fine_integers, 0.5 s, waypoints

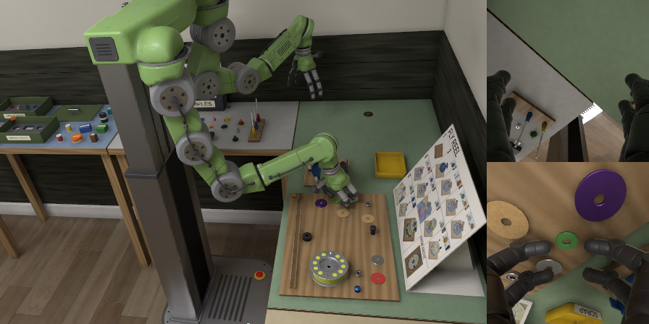R 495 21 14, 20 22 -96, -73 68 1, 33, tips 18 -24 130, 18 24 131, -18 24 131, -18 -24 130. L 333 485 179, 0 0 -100, 70 -71 0, 126, tips 18 74 147, 18 -74 147, -18 -74 147, -18 74 147. Base. Camera 538 -1178 1041, -24 78 -58, 97 21 -12
49536,2135,1421,-11374,26275,1788,3277,1849,-2431,13034,1842,2447,13095,-1842,2416,13067,-1842,-2433,13045,33309,48529,17875,29037,11920,-7,12610,1842,7400,14657,1842,-7407,14654,-1842,-7406,14654,-1842,7407,14654,0,0,0

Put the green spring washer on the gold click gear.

49539,2100,1041,-11355,26258,1779,2443,1849,-1930,13024,1842,1930,13016,-1842,1916,13067,-1842,-1933,13045,33298,48518,17890,29041,11921,-16,12610,1842,7401,14657,1842,-7406,14654,-1842,-7406,14654,-1842,7409,14653,19,10,1
